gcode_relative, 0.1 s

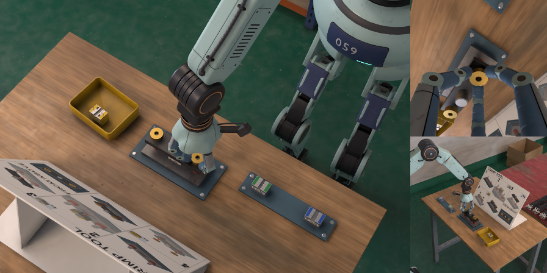R 508 -145 76, 0 0 -100, 100 4 0, 23, tips 0 -19 146, 17 9 147, -17 9 146. Base. Camera 996 180 1191, -42 -26 -87, -54 84 1

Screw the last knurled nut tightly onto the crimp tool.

G91 G1 X-0.4 Y-1.0 Z0.0 A-0.2 B-0.4 C-11.2 S8.1
